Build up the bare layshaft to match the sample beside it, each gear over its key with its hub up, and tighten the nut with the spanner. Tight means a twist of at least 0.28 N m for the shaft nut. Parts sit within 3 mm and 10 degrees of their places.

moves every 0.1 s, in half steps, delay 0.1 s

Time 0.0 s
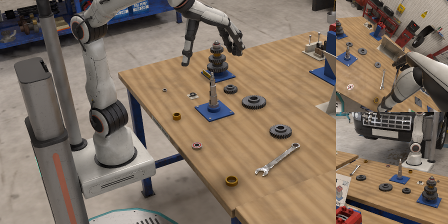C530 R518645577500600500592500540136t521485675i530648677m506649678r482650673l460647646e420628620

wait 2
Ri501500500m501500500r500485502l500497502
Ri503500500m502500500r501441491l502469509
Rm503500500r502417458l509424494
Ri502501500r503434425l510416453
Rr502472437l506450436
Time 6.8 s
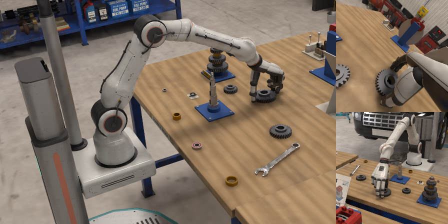C530 R584747693500600500583500555105t522502677i533628678m509629678r486557594l470556585e470643636

Ri500495500m500495500
Ri500495500m500495500
Ri500495500m500495500
Ri500501500m500495500
Rt500508500i500497500m500497499l500500499
Rt501524501i499489500m500490499r500500496l500500497
Rt501538498i499481499m500482497l501500496
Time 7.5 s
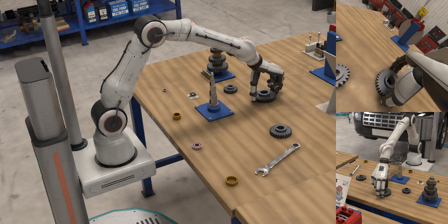C530 R584747693500600500583500555097t522503677i534622678m509622678r486557593l470556584e470643636

Rt502541497i499479498m500480496r500500496l501501496
Rt502541496i498478498m500478496r500500496l501501496
Rr500501496
R499488498t501541496r500501496l500501497
R496470498r500501496l500501497
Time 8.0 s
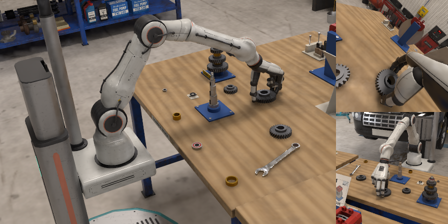C530 R584747693500600499583500555094t522505677i534621678m509621678r486558586l470557578e470643636

R488448495500496500500
R475430490502490499500r500501496l500501497
R456420483500484500500
R435416477500478500500r499502498l500501497
R425412472500474500500
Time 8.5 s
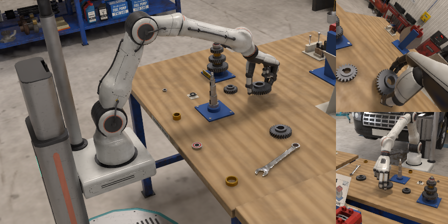C530 R576733691501600499578500563094t522505677i534621678m509621678r486559581l469559574e462638633

R421410471500472503500r499502499
R423406472500472503500
R425404472500472503500
R425404472498472504500
R420408472498472504500
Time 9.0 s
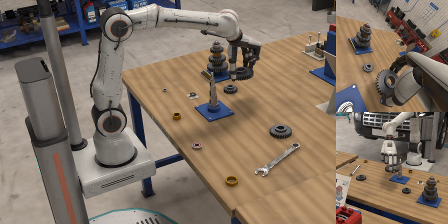C530 R556710684502600500559499581094t522505677i534621678m509621678r485561580l469559572e443630624

R414424469500470506500
R413448467500470506500
R420472469498472504500
R429490474498474504500
R448500479498480504500
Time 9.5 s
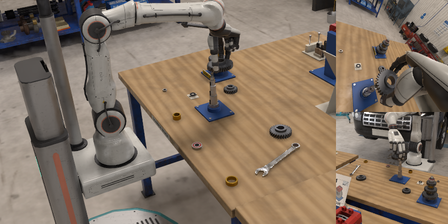C530 R533697676503600500536499593094t522505677i534621678m509621678r485561580l469559572e426628619

R466506485500488506500
R482504492500494506500
R492498497
hold
hold
